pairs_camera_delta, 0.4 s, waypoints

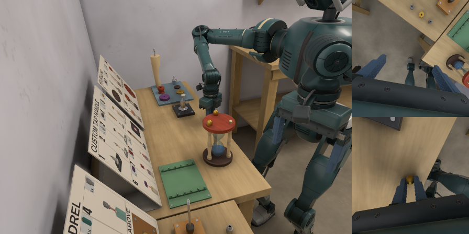R 162 8 1096, 7 86 51, 69 -41 59, 18. L 272 74 503, 7 86 51, -57 -39 72, 110. Base. Camera 1423, -7 -85 -52

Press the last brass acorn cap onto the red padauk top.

R: position x=+0 y=-9 z=-8 grip=-18 | base forward=+0 left=+0 turn_left=+0.0
